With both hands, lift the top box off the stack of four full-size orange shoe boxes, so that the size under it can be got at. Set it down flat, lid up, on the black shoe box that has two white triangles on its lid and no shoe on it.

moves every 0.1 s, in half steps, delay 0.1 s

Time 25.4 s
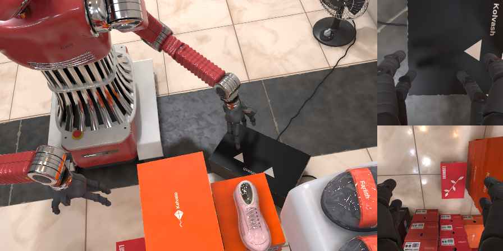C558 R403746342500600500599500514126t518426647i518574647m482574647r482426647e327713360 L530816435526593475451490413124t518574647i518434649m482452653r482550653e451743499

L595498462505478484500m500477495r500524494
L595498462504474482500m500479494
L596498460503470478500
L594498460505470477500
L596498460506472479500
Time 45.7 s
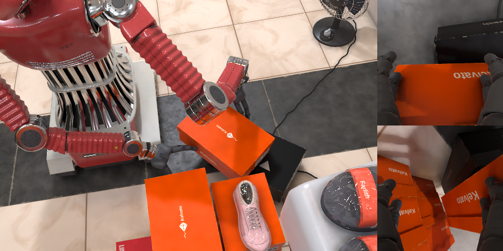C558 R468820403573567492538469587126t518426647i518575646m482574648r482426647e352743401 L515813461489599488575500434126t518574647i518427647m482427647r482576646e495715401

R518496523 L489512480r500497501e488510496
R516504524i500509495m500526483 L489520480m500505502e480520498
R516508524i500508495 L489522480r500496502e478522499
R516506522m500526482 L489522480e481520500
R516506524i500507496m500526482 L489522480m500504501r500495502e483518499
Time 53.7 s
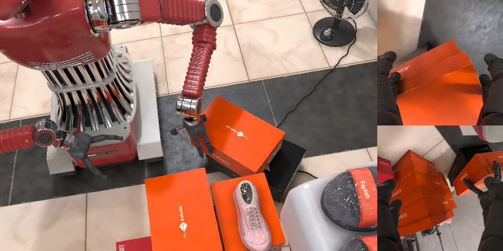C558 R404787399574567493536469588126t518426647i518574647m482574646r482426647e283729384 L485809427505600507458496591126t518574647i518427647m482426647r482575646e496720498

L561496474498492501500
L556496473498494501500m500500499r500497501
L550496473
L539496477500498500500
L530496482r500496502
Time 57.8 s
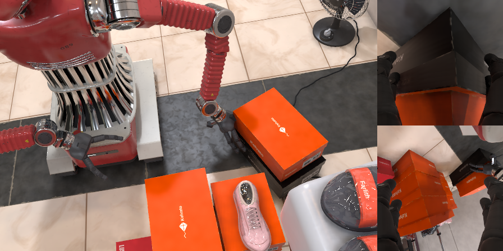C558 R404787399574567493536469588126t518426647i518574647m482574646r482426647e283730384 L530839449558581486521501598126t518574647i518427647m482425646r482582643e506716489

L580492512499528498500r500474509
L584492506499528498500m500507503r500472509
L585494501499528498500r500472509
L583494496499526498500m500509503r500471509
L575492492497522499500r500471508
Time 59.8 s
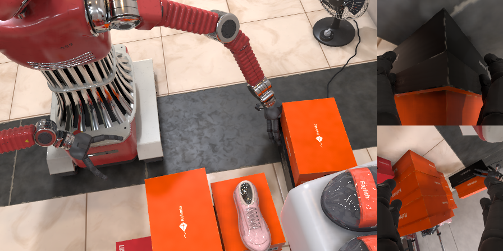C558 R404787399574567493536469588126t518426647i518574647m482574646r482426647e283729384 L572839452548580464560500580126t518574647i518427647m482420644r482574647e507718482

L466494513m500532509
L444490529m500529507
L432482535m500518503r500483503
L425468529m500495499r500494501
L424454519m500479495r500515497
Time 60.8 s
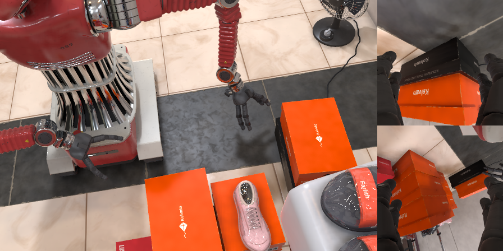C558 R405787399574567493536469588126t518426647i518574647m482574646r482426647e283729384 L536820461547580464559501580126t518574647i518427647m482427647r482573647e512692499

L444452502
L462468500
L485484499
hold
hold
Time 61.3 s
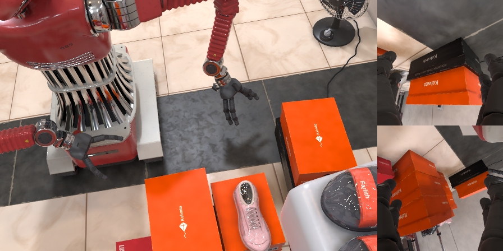C558 R404787399574567493536469588126t518426647i518574647m482574646r482426647e283729384 L528813462547580464560501580126t518574647i518427647m482426647r482574647e513687500

hold
hold
hold
hold
hold
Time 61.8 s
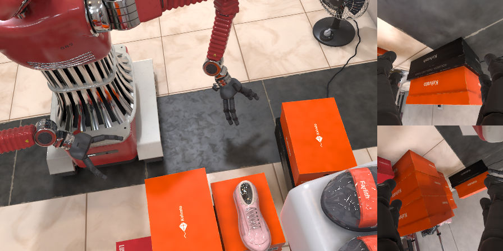C558 R404787399574567493536469588126t518426647i518574647m482574646r482426647e283729384 L528813462547580463560501580126t518574647i518427647m482426647r482574647e513687500

hold
hold
hold
hold
hold
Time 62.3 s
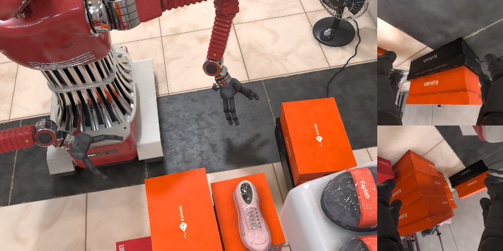C558 R404787399574567493536469588126t518426647i518574647m482574646r482426647e283729384 L528813462547580463560501580126t518574647i518427647m482426647r482574647e513687500

done
